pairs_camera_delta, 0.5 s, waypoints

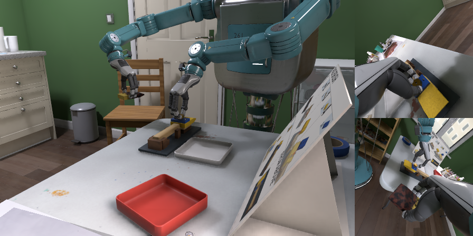R -192 -97 1136, 2 95 30, 60 23 -76, 51, tips 15 13 124, 21 78 125, 4 78 125. L 10 -14 984, 2 95 30, 61 -25 75, 18, tips 16 -31 124, 21 -65 125, 4 -63 124. Base. Camera 1098, -2 -95 -30

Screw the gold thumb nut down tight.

R: position x=+0 y=+0 z=+0 grip=-15 thumb thumb_x=+1 thumb_y=+20 thumb_z=-3 index index_x=+0 index_y=-11 index_z=-2 middle middle_x=+0 middle_y=-8 middle_z=-2 | L: position x=+0 y=+1 z=+0 rotation rx=+0.1 ry=+2.0 rz=+0.7 grip=-15 thumb thumb_x=+0 thumb_y=-25 thumb_z=-10 index index_x=-1 index_y=+19 index_z=-7 middle middle_x=+0 middle_y=+7 middle_z=-3
